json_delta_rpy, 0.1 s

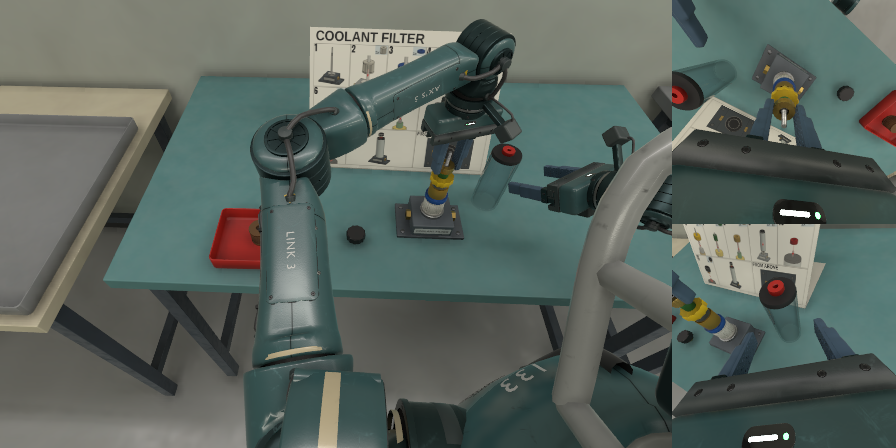R 533 -129 987, 71 43 -56, 52 -85 1, 80. L 527 41 1022, 0 0 -100, -33 94 0, 29. Base. Camera 34 207 1483, 60 4 -80, 6 -100 0

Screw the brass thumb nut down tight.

{"left": {"rotation": {"roll": 0.0, "pitch": 0.0, "yaw": -7.3}, "grip": 0.16}}
